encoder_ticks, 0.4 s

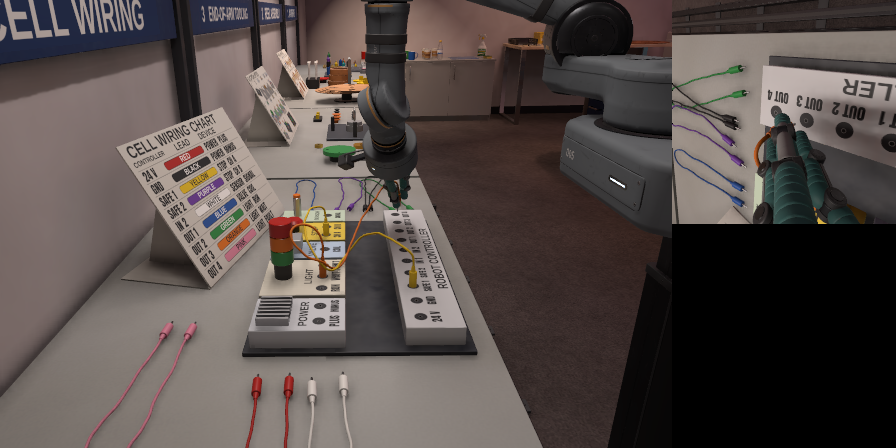R joints 73 -61 57 122 106 -47 42, 351 -397 104, -16 -62 -76, -73 60 -34, 16. Torso joints 857. Base. Camera 474 678 475, 1 -93 -37, -100 0 -2
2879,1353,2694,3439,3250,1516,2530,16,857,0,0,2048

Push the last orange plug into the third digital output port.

2884,1342,2736,3415,3231,1520,2567,9,857,0,0,2048
